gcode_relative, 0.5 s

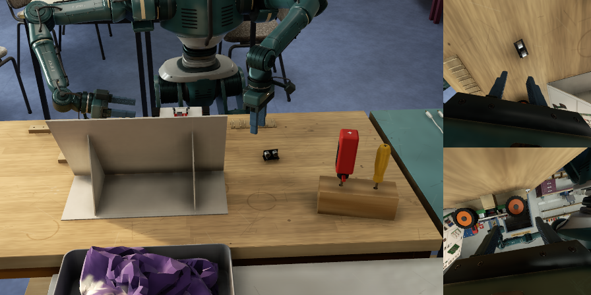R 316 -292 86, 9 97 -21, -100 9 0, 74. L 547 51 103, 0 0 -100, 74 -67 0, 41. Base. Camera 1770 -355 844, -82 20 -54, 24 97 0

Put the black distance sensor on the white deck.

T2 G91 G1 X18.7 Y19.5 Z-12.3 A0.3 B0.1 C19.9 S40.8
